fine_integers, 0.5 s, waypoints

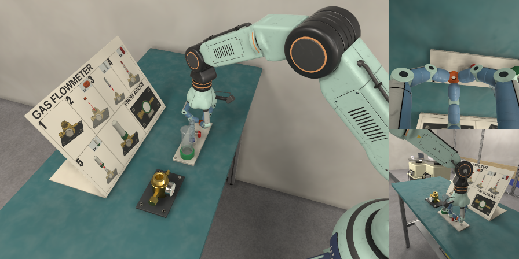R 400 -419 40, 0 0 -100, 68 73 0, 14, tips 0 -16 132, 13 8 132, -13 7 132. Camera 431 303 704, -1 -72 -69, -100 1 0
39965,-41887,3968,11468,29208,-28,1429,0,-1614,13230,1286,761,13202,-1251,706,13214

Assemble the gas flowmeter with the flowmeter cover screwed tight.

39966,-41883,4424,11315,29263,-30,0,0,-1358,13018,934,497,12981,-889,518,13006
